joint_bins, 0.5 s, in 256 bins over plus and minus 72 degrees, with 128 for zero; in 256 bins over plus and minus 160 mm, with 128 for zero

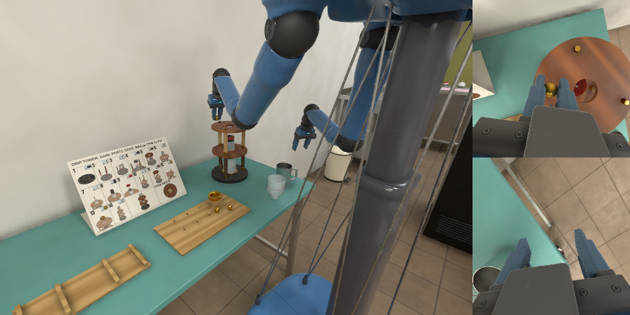R joints 26 -1 106 2 -89 -8, 447 -386 166, 25 -8 -97, -30 -95 0, 65. L joints -19 39 76 -1 -91 2, 698 3 346, 39 -13 -91, -30 -96 0, 20. Torso joints 759. Base. Camera -312 683 662, 71 -57 -41, -62 -78 1

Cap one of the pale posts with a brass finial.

128 128 128 128 128 128 176 124 150 83 130 152 123 0 128 128 128 128
